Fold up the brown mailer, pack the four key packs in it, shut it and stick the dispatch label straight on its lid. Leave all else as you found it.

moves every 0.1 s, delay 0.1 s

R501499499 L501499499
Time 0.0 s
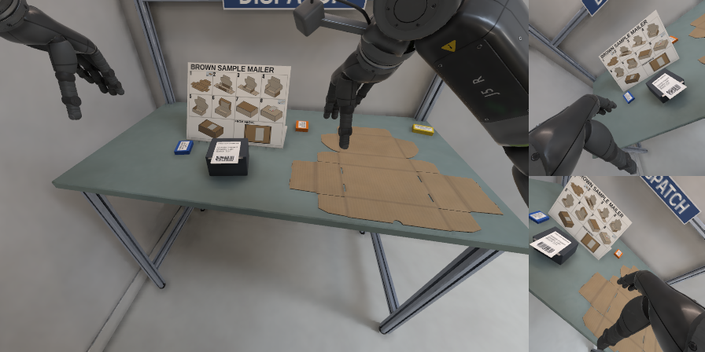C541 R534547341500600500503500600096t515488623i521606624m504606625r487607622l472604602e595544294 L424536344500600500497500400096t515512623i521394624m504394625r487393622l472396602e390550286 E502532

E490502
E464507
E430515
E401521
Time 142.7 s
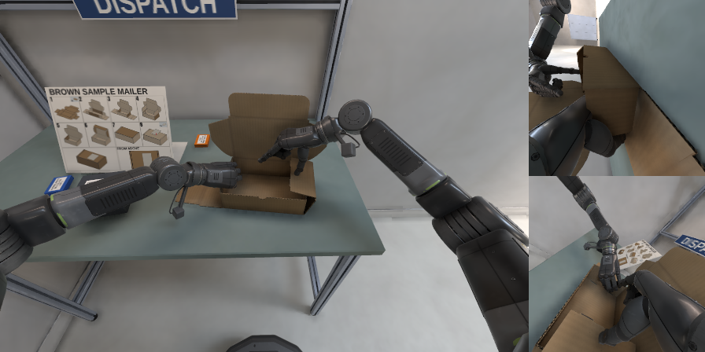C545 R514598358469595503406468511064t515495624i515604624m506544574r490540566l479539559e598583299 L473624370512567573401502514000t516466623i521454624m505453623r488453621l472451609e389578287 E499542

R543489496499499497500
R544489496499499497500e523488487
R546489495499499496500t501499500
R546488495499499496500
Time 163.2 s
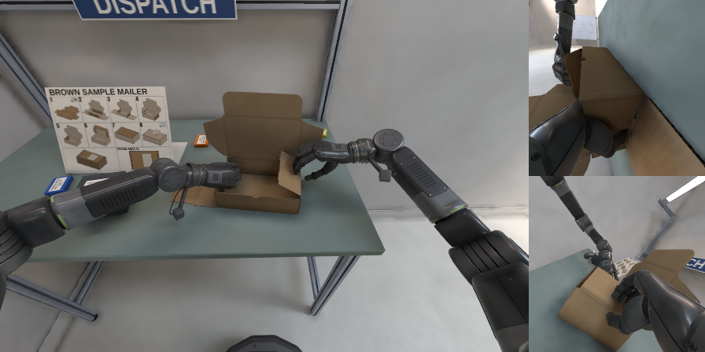C545 R527606359440580503420440505027t515526624i521568626m504568625r487569622l472571609e602595289 L472624370512566574401502514000t516467622i521454624m505455622r488455620l472451609e389578286 E499542

R493509501499500494500
R493508501499499493500i500499500m500501501
R493508501499499492500
R495507501499500493500
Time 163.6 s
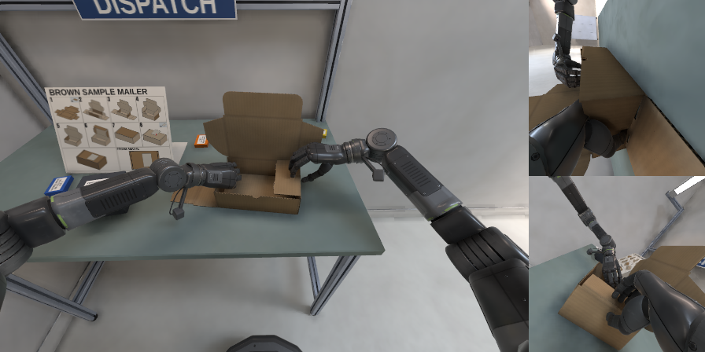C545 R525609359446584503416446504026t515526624i521567625m504567625r487568622l472570609e601594291 L472624370512566574401502514000t516467622i521454624m505455622r488455620l472451609e389578286 E499542

R498505501
hold
Rt500501500i500501500
R500503501500500499500
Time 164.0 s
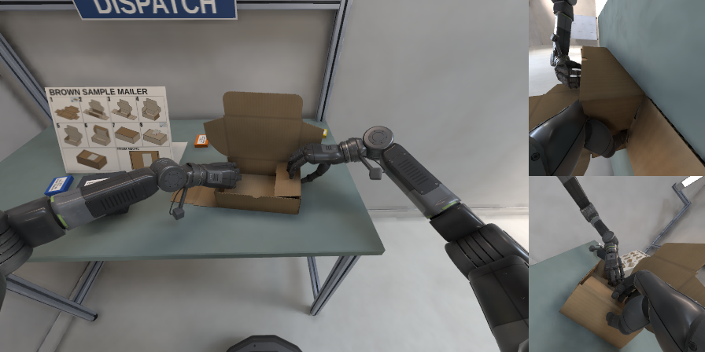C545 R525609359450586503414450505027t515526624i521567625m504568625r487568622l472570609e601593292 L473624370512566574401502514000t516467622i521454624m505455622r488455620l472451609e389578286 E499542

R499503501502501496500
R497504502505502493500m501499501
R497504502506503492500
R497505502506503492500
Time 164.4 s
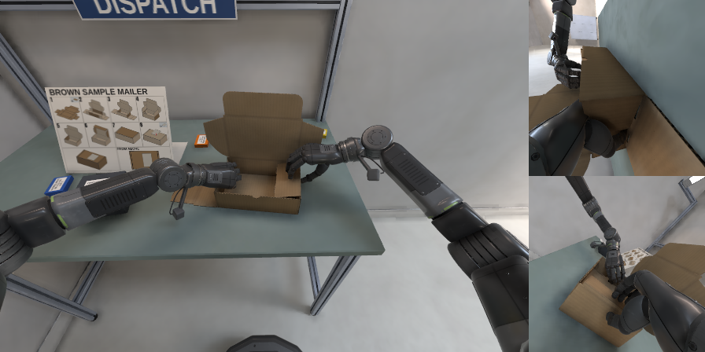C545 R524610359455589508411455504027t516526624i521568625m504568626r487568622l472570609e602592291 L473624370512566574401502514000t516467622i521454624m505455622r488455620l472451609e389578286 E499542

R498506502507503492500t499500500m500498500
R498508503508502493500
R499509503509501494500t499501500i500499500m499498499
R499509503509501494500t499499500i500501500m499500499r500502500l500502500
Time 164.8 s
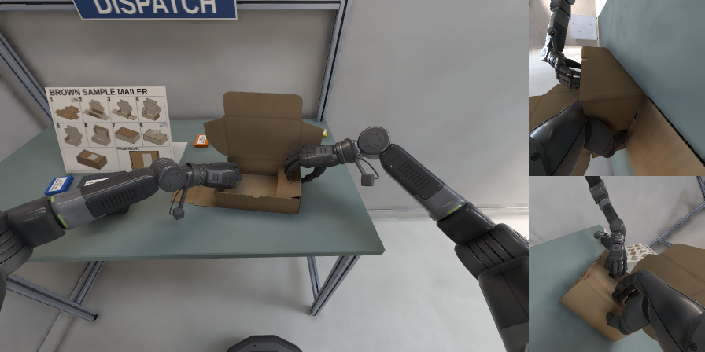C545 R524611360464591519407463503028t515525624i521568625m505568626r487568622l472570609e604591290 L473624370512566574401502514000t516467622i521454624m505455622r488455620l472451609e389578287 E499542

R499509503508501493500
R498508504508501493500m500502500r500501500
R498507504508502493500
R499507503508502492500
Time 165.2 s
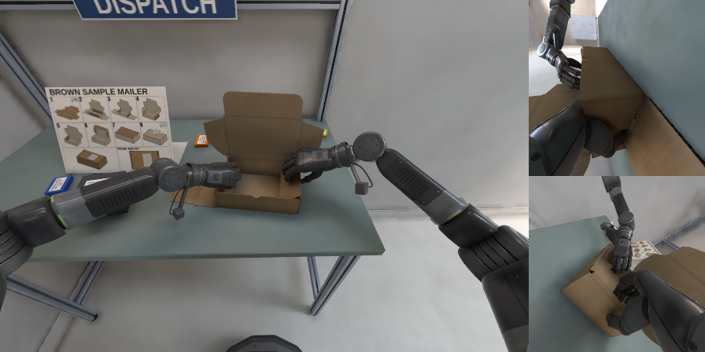C545 R523614361473591533404472500031t515523624i521571625m504569625r487570622l472572609e605591289 L473624370512566574401502514000t516467622i521454624m505455622r488455620l472451609e389578286 E499542

R499509503511503491500e505496498
R499512504514504490500e506497496
R499513504515504489500i501498500
R499513503515505489500i501497500
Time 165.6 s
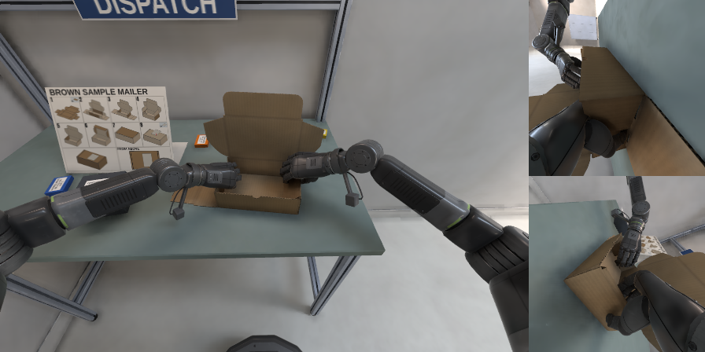C545 R523617363485587548401483500031t515523624i521571625m504569625r487570622l472572609e607590288 L473624370512566574401502514000t516467622i521454624m505455622r488455620l472451609e389578286 E499542

R499513502516506490500
R499512502515505492500i500499500m500497500r500497500l500497500
R501508502510502496500t501506499i499496499m500498499r500494500l500494500
R503504502504499500500t502517496i499491498m500496499
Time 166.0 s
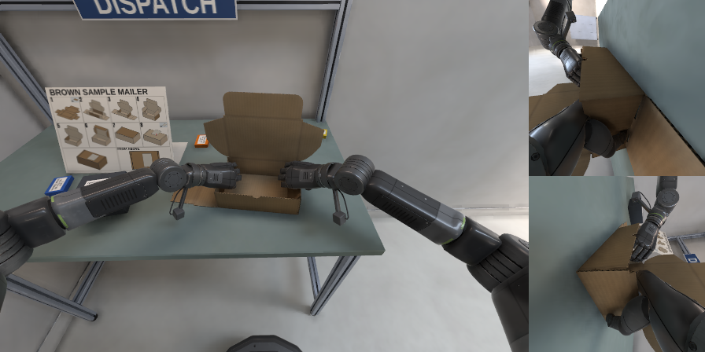C545 R523622364500575566400495505030t514524624i522570626m504567625r487568622l472570609e608593286 L473624370512566574401502514000t516467622i521454624m505455622r488455620l472451609e389578286 E499542

R504502501501497503500t503527492i499485496m500494498
R504501501500496503500t503527491i499482495m500494498
R503499501500496503500i499481495m500492498r500498500l500498500
R504498501501497504500t503524491i499481494m500492497r500497500l500497500
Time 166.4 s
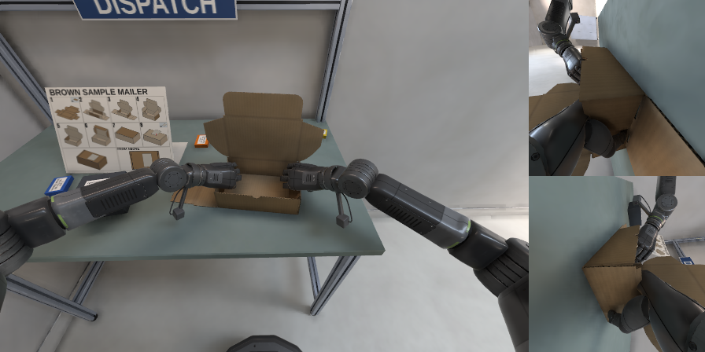C545 R525622364495574567400492501021t514531623i521568625m504565625r487564622l472566609e610593284 L473624370512566574401502514000t516467622i521454624m505455622r488455620l472451609e389578286 E499542

R504498502501496505500
R504497503501496505500t503525490i499481494m501492497
R504497504501496504500r500498500l501498500
R503497504502496504500
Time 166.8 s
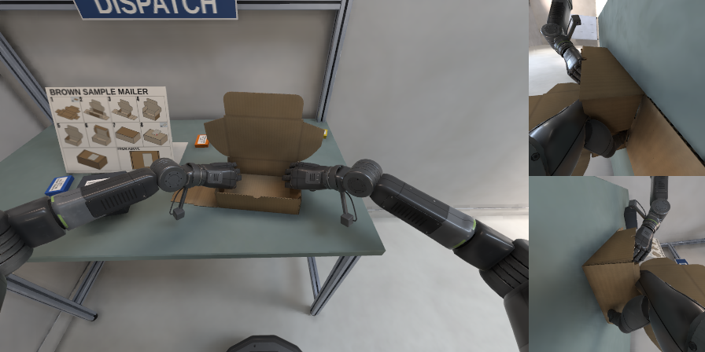C545 R525622364488574566401487497019t515532623i521567625m504564625r487561622l472563609e611592283 L473624370512566574401502514000t516467622i521454624m505455622r488455620l472451609e390578286 E499542

R503497504
Rm500492497r501495498
R503497502501498502500
hold
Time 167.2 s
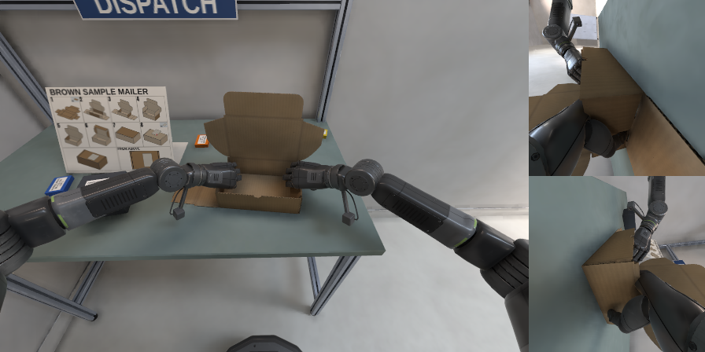C545 R526622365487574566401486496018t516531623i521566625m504563625r488560621l473562609e612592283 L473624370511566574401502514000t516467622i521454624m505455622r488455620l472451609e390578286 E499542

hold
R503500504503494506500
R503502506505491509500
R504505505504492507500t500527490i500484495r500498499
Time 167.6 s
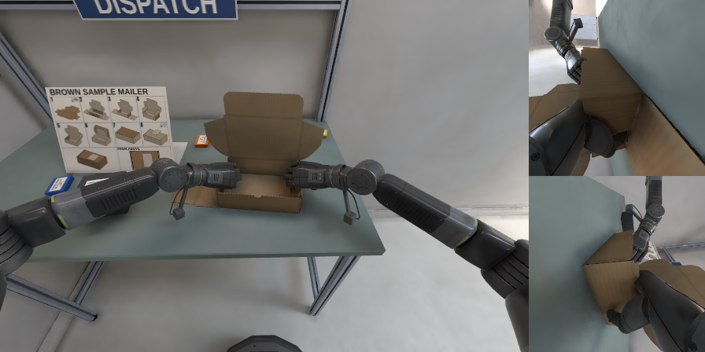C545 R525621365481573566402482492018t517530624i521565625m504562624r488559621l473562609e612592283 L473624370511566574401502514000t516467622i521454624m505455622r488455620l472451609e390578287 E499542

R504509505503495505500
R503512505
R503514505t501527490i499485495m500495498
R503514505
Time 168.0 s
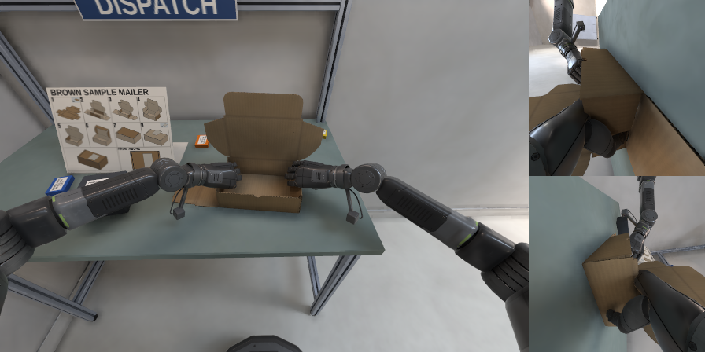C545 R526621366476571566403477489017t517531624i521564625m504562624r488559621l473562609e612593283 L473624371511566574401502514000t516467622i521454624m505455622r488455620l472451609e390579288 E499542

hold
hold
R502515504503499498500
R501515503503501495500
R500516503503502494500e500499501
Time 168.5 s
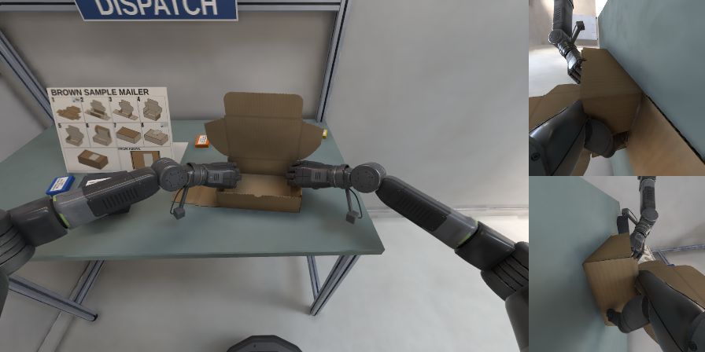C545 R526621366478572566403479491016t518532623i521564625m504562624r488559621l473562609e612592283 L473624371511566574401502514000t516467622i521454624m505455622r488455620l472451609e390579288 E499542

R499517503503504494500e500500501
R498517503503505493500t501524490
R498517503503505493500
R498516503503504494500i499490496
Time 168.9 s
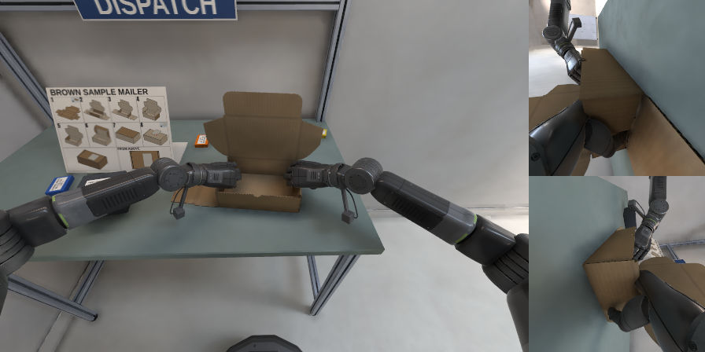C545 R526622366489574566401488498010t516535623i521560624m504560623r488559621l473562609e611590285 L473624371511566574401502514000t516467622i521454624m505455622r488455620l472451609e389579288 E499542

R498515503504503495500
R497515503504501497500t503523490i500491497m500496499l500498500
Rt503523491i500491497l500497500
hold
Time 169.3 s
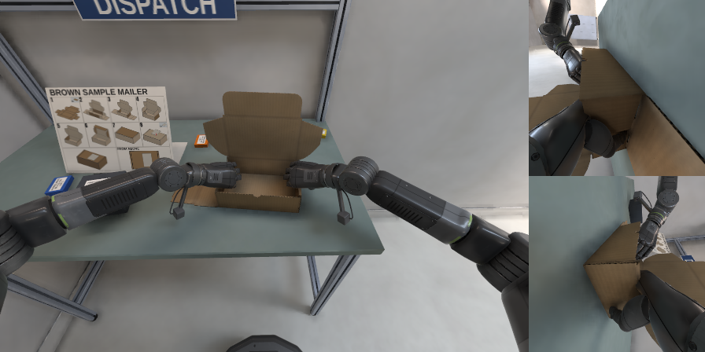C545 R526622366497575566400493503004t515537622i521556623m504557623r488558620l473561609e610590286 L472624371511566574401502514000t516467622i521454624m505455622r488455620l472451609e389579287 E499542

hold
R498516503
R498517502
R498517502503500498500
R497518502503501497500
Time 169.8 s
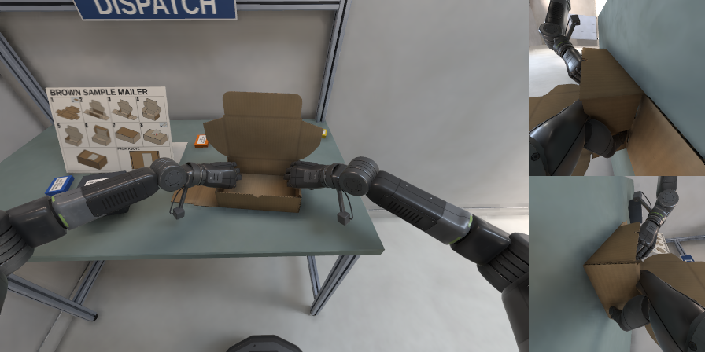C545 R526622366497575566400493503004t515537622i521556623m504557623r488558620l473559609e610590286 L472624371511566574401502514000t516467622i521454624m505455622r488455620l472451609e389579287 E499542

R497518502
hold
Rt504523490
hold
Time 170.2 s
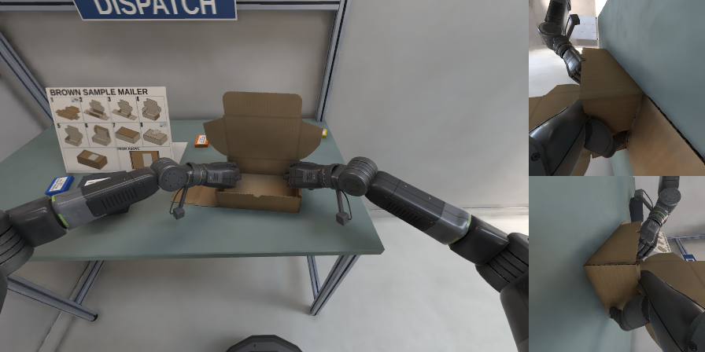C545 R526622366498575567400494504004t514537622i521556623m504557623r488558620l473559609e610591286 L472624371511566574401502514000t516467622i521454624m505455622r488455620l472451609e389579288 E499542

hold
R499511503503494503500t504521491i499493497m500498499
R500505504504489508500t503519492
R502504506505488512500t503519493i499494498m500499500
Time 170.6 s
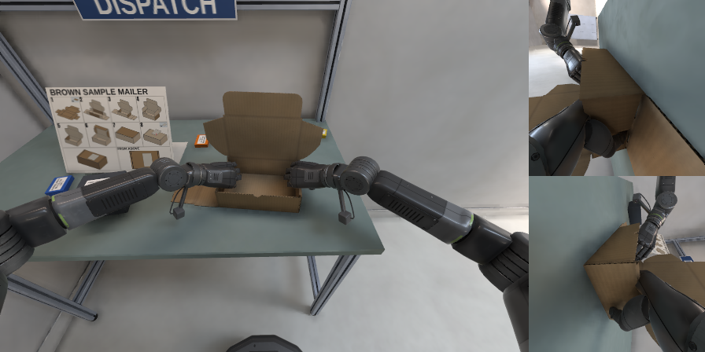C545 R526622366493575566400491500005t515536623i521555623m504556623r488557620l473559609e610590286 L473624371512566574401502514000t516467622i521454624m505455622r488455620l472451609e389578287 E499542

R504504507505487513500t502520493i500496499
R503509506505489511500t501519493
R501514505505493507500l500499500
R501516504504496503500e497511495
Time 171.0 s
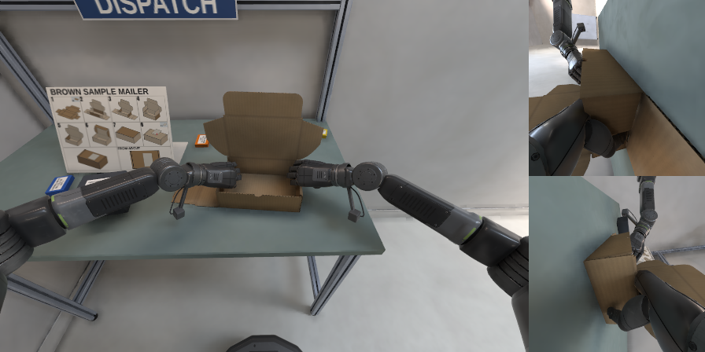C545 R527621367474571566404476488007t518534623i521555623m504556623r488557620l473560609e613590283 L473624371511566574401502514000t516467622i521454624m505455622r488455620l472451609e390578287 E499542

R500519502503498499500t500519493
R500520502502501496500i500496498
R498520502501504494500
R497520502502504492500
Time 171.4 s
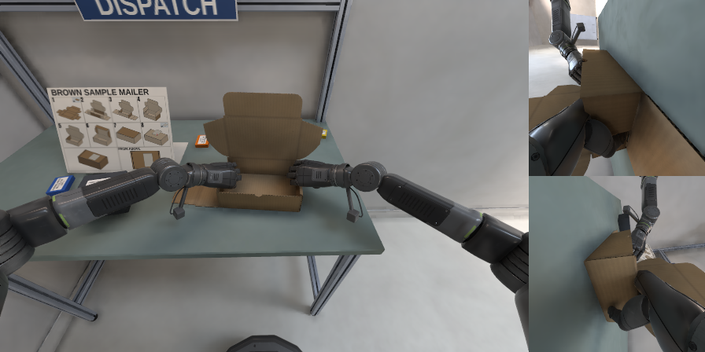C545 R527622368479572566402480491005t517537623i521557624m504558624r488559621l473561610e613588285 L473624371511566574401502514000t516467622i521454624m505455622r488455620l472451609e390579288 E499542

R496520502502506492500t500517494i499492498m500496499r500499500
R496520502503506491500
R496519502503506492500
Rt501516494
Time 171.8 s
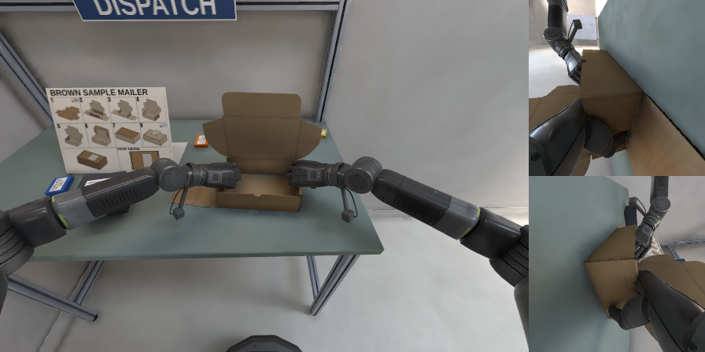C545 R526622367491574567401489499005t516537623i520556624m504557624r487559621l472560610e612585287 L472624371511566574401502514000t516467622i521453624m505455622r488455620l472451609e389579288 E499542

Rr500498500
hold
hold
R499513504502495501500t503523490i500491496m501496498r501497499l500498499
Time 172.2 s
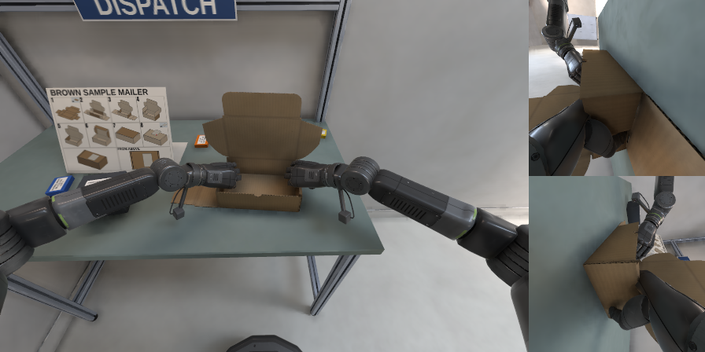C545 R526622367493574567400490501004t515537623i520556624m504557624r487558621l473559609e611586287 L472624371512566574401502514000t516467622i521453624m505455622r488455620l472451609e389579288 E499542

R501508505503489506500t503524489i500490496
R503507507504487510500t503526489m500496498e503509492
R503508507504487512500e497523489
R502511506505490510500l500499500
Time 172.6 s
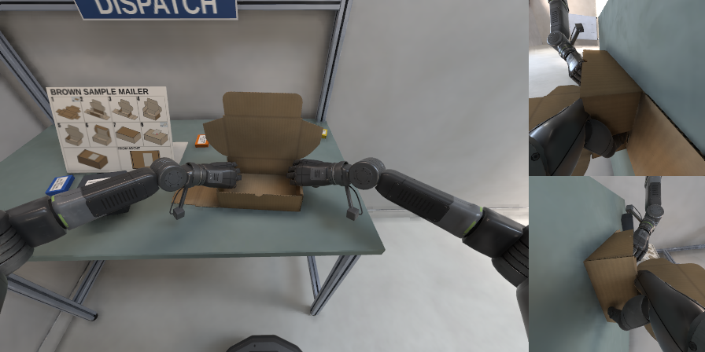C545 R527621368478573565402481489005t517536623i521555624m504556623r488557621l473559609e613585286 L473624370512566574401502514000t516467622i521453624m505455622r488455620l472451609e390578287 E499542

R502515505505493508500l500499500
R501518502504495503500
R501521501502498501500t501528488
R499523500500501500500
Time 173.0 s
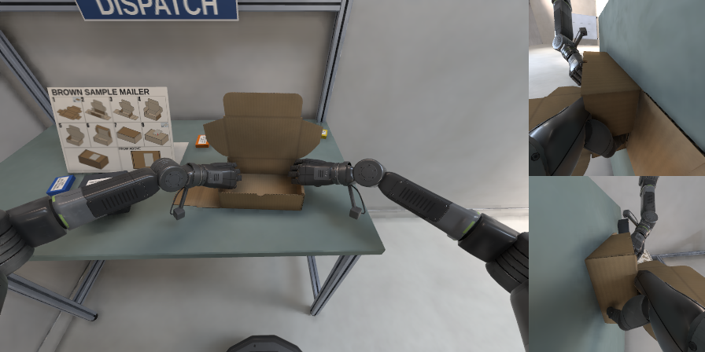C545 R527621370473570567404478484005t519535624i521555623m504555623r488556621l473559609e613589286 L473624371511566574401502513000t516467622i521453624m505455622r488455620l472451609e390579288 E499542

R498523500500502498500
R497524500501503496500
R496523501503504493500e501497501
R496523501503505493500e500496502
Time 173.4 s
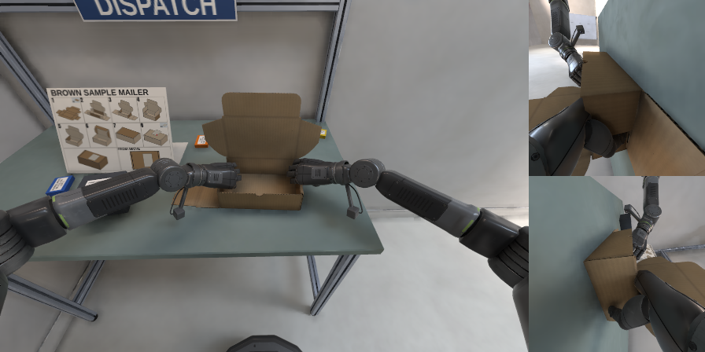C545 R527622369481573566402482491004t517537623i521556624m504557624r488558621l472561609e612585288 L472624371511566574401501513000t516467622i521453624m505455622r488455620l472451609e389579288 E499542

R497523501503505493500r500497499e499499502
R497523501
hold
hold
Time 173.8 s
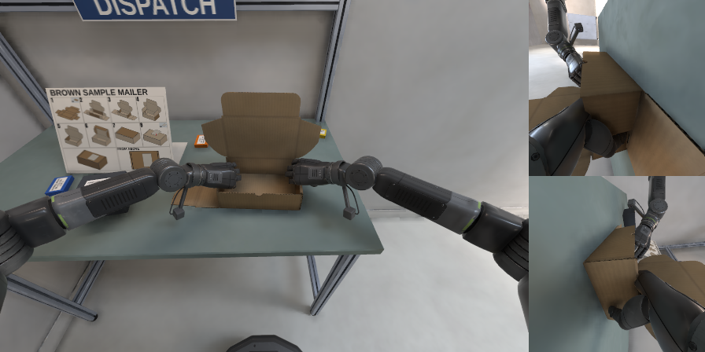C545 R526622369485573567401485494004t516537623i521556624m504557624r488558621l472560609e612582288 L472624371511566574401502514000t516467622i521453624m505455622r488455620l472451609e389579288 E499542

R499519502503498497500t502522490i499491496m501496498
R501515503503494500500t501517493i500493497m501497499r500498499
R502515503503494501500t501515495i500495498m500498500
R502516503504495502500t500513496i500497499
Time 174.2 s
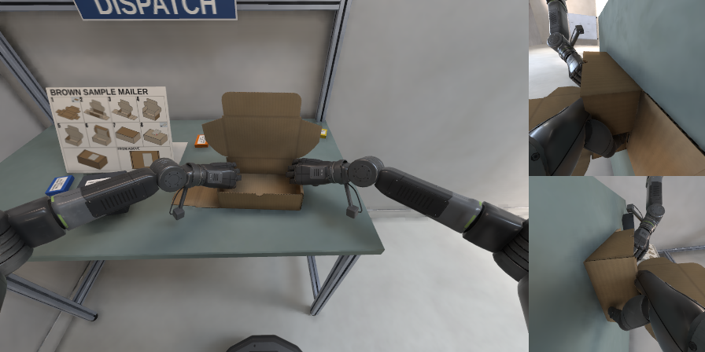C545 R527622369480573565402483488005t516535623i521555624m505556623r488557621l472559609e613582288 L473624370511566574401502514000t516467622i521453624m505455622r488455620l472451609e389578287 E499542

R502518503504496502500t500512496i500498499m500501500
R502520503t500512497i500499500r500501500
R502522502503498500500t500511497m500501500
R502524502503498499500t500510497i500499500
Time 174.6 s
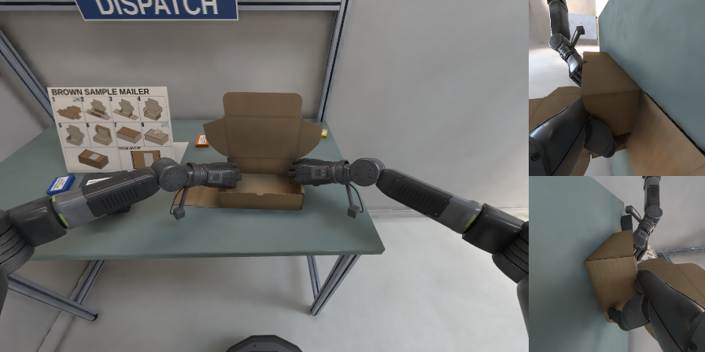C545 R527622370478572566402482488007t517534624i521556624m504557624r488557621l472559609e613583288 L473624371511566574401502514000t516466622i521453624m505455622r488455620l472451609e390579288 E499542

R502525502503498499500
R501526502r500501500
R501526502504497499500t500508498l500499500
hold
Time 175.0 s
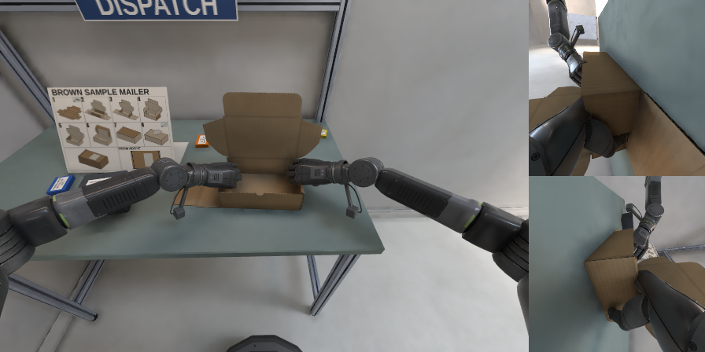C544 R527622370480573565402483490007t516535623i521556624m504557624r488558621l472559609e613583289 L473624371511566574401502514000t516467622i521453624m505455622r488455620l472451609e390579289 E499542

Ri500499500
hold
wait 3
Rt501515495i500495498m500498500
Rt502525490i499490495m500496498r500499500l501498500
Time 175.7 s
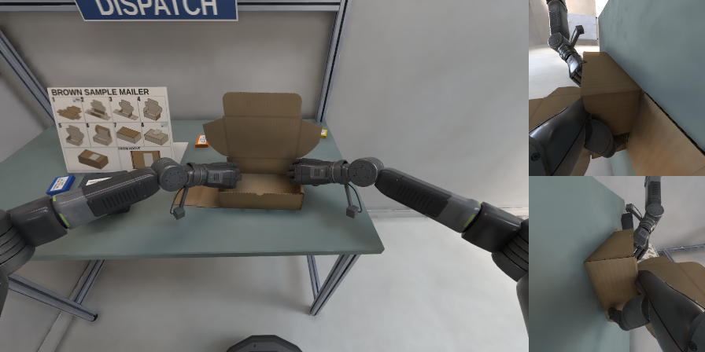C545 R527622370480573565402483490007t516535624i521557625m504557624r488559621l472559609e613583289 L473624371511566574401502514000t516467622i521453624m505455622r488455620l472451609e390579289 E499542

Rt503527489i499489495m500495498r500498500
R502525502505498498500
Rr500498500l501497499
R501525503
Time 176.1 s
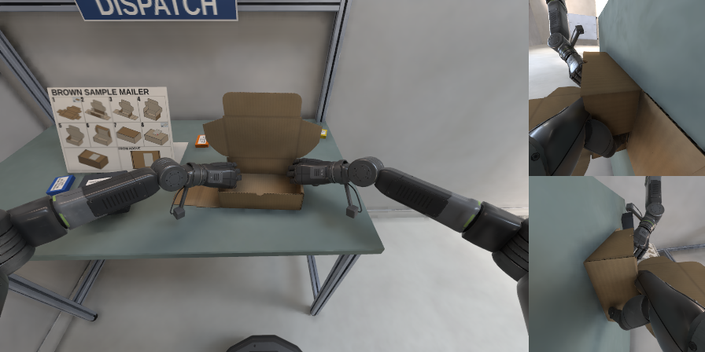C545 R527622370482574565402484491004t516537623i520555624m504556624r488558621l472559610e613582289 L473624371511566574401502514000t516467622i521453624m505455622r488455620l472451609e390579289 E499542

Rr500497499
R501525502505498499500
hold
hold
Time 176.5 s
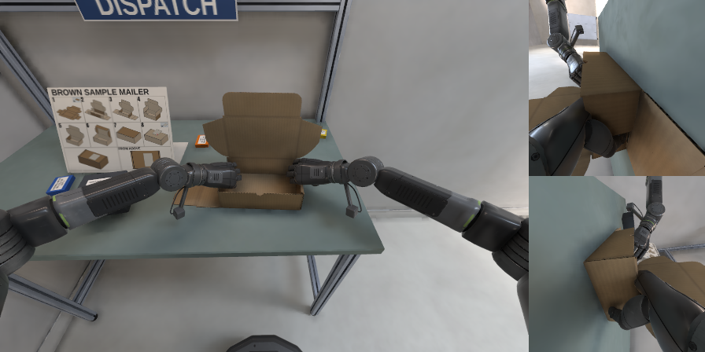C545 R527622370482574565402484491004t515536623i520555624m504556624r487557621l472559609e613582289 L473624371511566574401502514000t516467622i521453624m505455622r488455620l472451609e390579289 E499542

R501525503504499497500t503524489i500491496
R500525502504500496500t502522491i500492497m501497499e500503499
R500525502505501496500t502519492i500493497m501498499l500498499
R499525502505502495500t502518493r501498500
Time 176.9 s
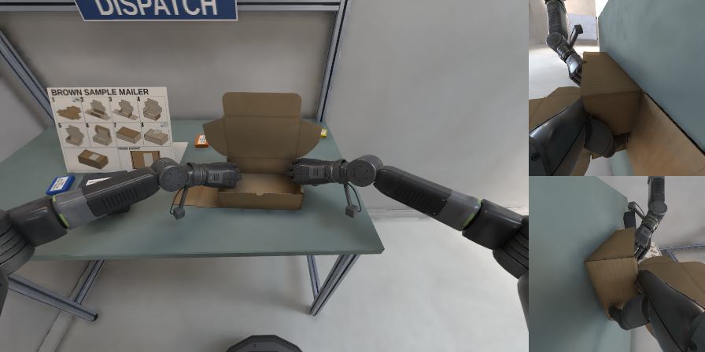C545 R527622369484574565401486491004t515537623i521556624m504557624r487557621l472559609e613580290 L473624371511566574401502514000t516467622i521453624m505455622r488455620l472451609e390579288 E499542

R499525502504503494500t502517494i500494498
R499525503504503494500t502516494l501498500
R498525503504504494500t501515494r500497499
R498526502503505494500
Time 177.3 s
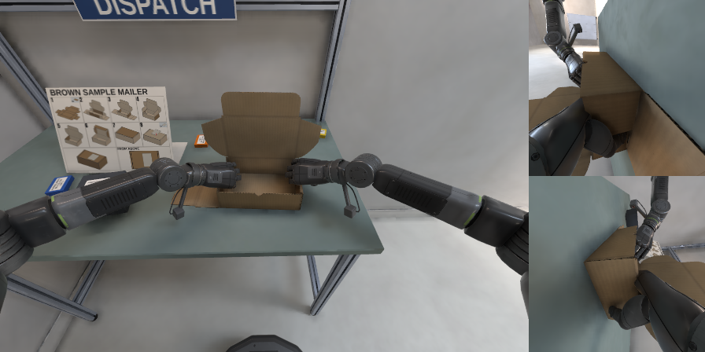C545 R527622369487573567401490492005t517538623i521558625m505558624r488558622l472559610e612579290 L472624371511566574401501514000t516467622i521453624m505455622r488455620l472451609e389579288 E499542

Rt500515494i499491497
hold
Rl500499500
Rt503517495i500494498
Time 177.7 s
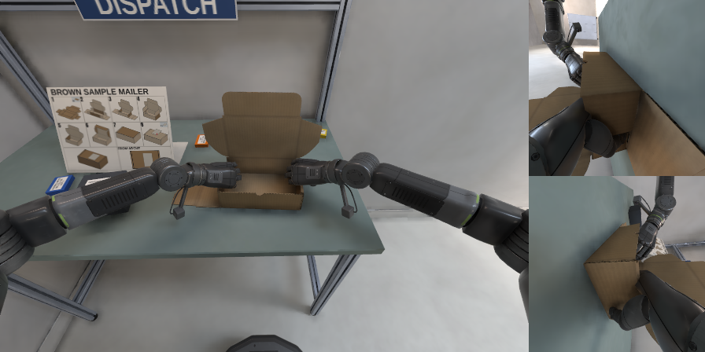C545 R527622369491575566400491496004t514537623i521556624m505557624r488557621l473558609e612579291 L473624371511566574401502514000t516467622i521453624m505455622r488455620l472451609e389579288 E499542

R500524503
Rl500498499
Rm500497499
hold
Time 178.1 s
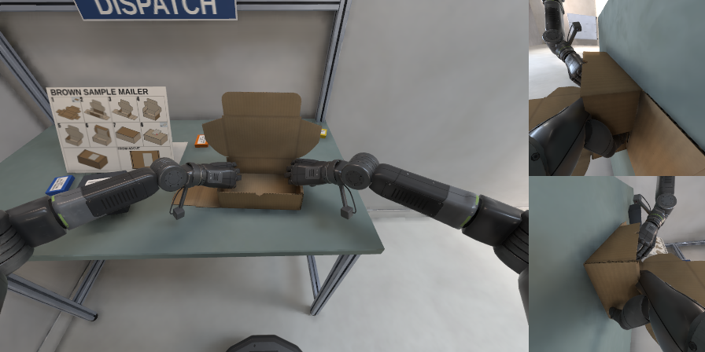C545 R526622369492574566400492497004t514537624i521556624m505557624r488557621l472557609e612579291 L472624371511566574401502514000t516467622i521453624m505455622r488455620l472451609e389579288 E499542

hold
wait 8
R501520501503497501500t503514495i500495498l500499500 L501514499t501482494i498512494m500501500r500499500
R501516501503494504500t502513496m500498500 L501513499t501485495i498510495m500500501
R502515501504492506500t502513496i500496499 L501512499t501488496i498509496r500499501
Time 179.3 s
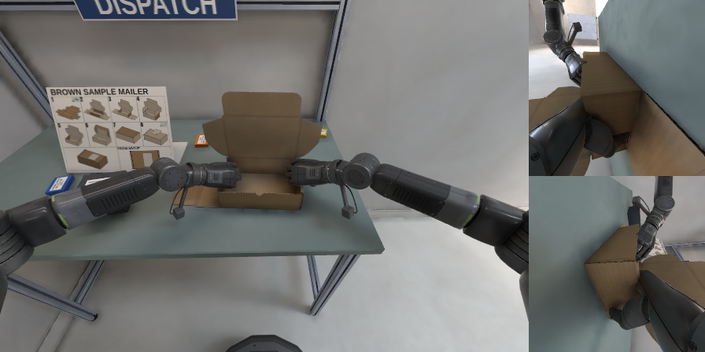C545 R526622369489575565401490494005t514535624i521555624m505556624r488556621l472557609e612579290 L473624370511566574401502514000t516467622i521453624m505455622r488454620l472451609e390578288 E499542

R504515501505491508500t503513496i499498499 L501510499t501490497i500508496m500499500r500498501
R505517501504492507500e501519489 Lt501492498i502508497
R504521500504493505500e499520490
R503523500t501513496m499500500e498519492 Lt500493498i499507497
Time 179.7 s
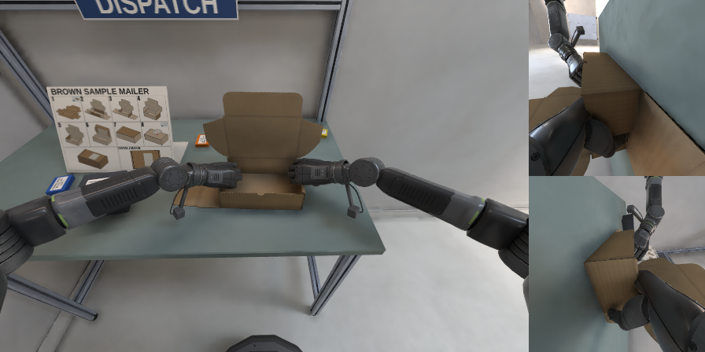C545 R527622369479572566402483487007t516533624i520555624m505555624r488556621l472557609e614580288 L473624370511566574401502514000t516467622i522452625m505453623r488452621l472451609e390578288 E499542

R503526499501498503500 Lm500499501
R503528498498499503500i500499500 Lt500493499
R502529498497500503500 Li499506498
R502529498498500504500
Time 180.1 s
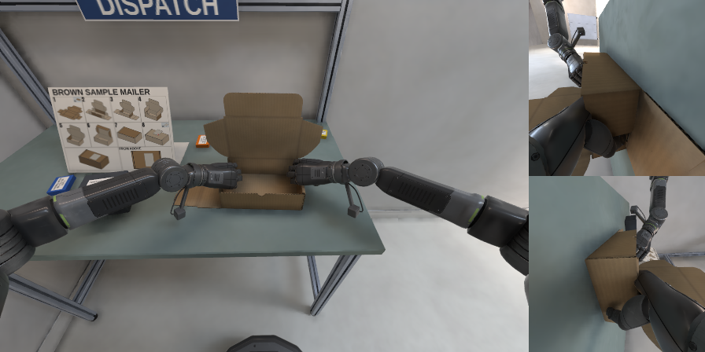C545 R527622370481571567402487487007t518534624i520556624m504556624r488556621l472557609e614578290 L473624371511566574401502514000t516468623i521453625m505452624r488452621l472451609e391579289 E499542

hold
R502528498501499503500 Lt501493498
R502528499502498501500
Rr500499500 Li499505498
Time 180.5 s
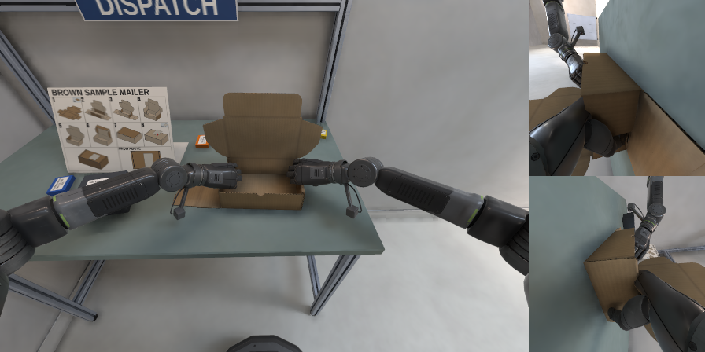C545 R527622370481573565402484490006t515535624i520556624m504556625r488557621l471558609e614578290 L473624371512566574401502514000t516468623i521453625m505452624r488452621l472451609e390579288 E499542

R502527499504497500500
hold
hold
R502520500505495501500t502514496i500496499
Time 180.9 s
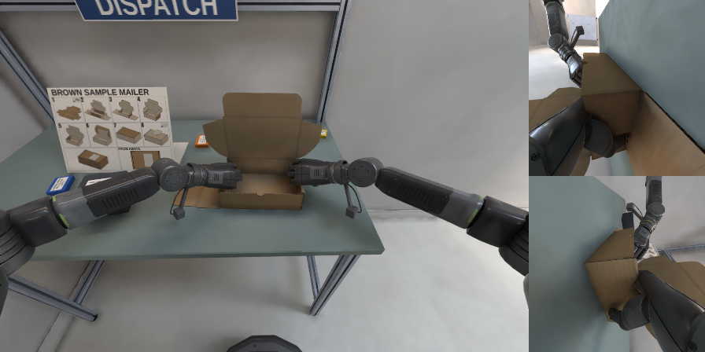C545 R527622369481574565402483490006t514535624i520556624m504556625r487557622l471558610e614579290 L473624371512567574401502514000t516468623i521453625m505452624r488452621l472451609e390579288 E499542

R502514500505494503500t503519494i500494498m501497499r500498499
R503511501505491507500t503520493i500493497m501497498
R504509501505488510500r500498499
R504512500505488511500
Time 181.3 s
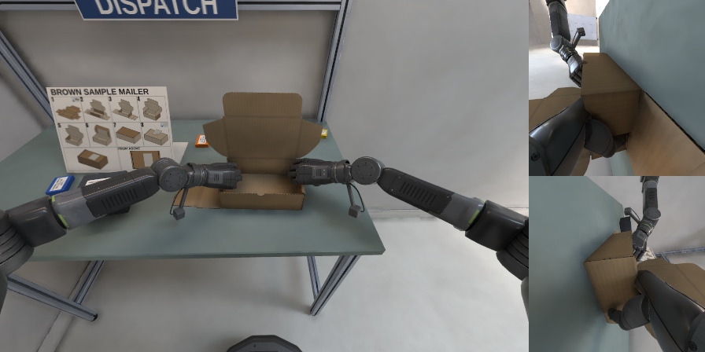C545 R527622369473572564404478484006t515534624i521554624m504555624r487556621l472558610e614581288 L473624370511567574401502514000t516468623i521453625m505452624r488452621l472451609e390578287 E499542

R503515501505490509500
R504519500503492507500t501523492
R504523498
R503526497499495505500l500499500
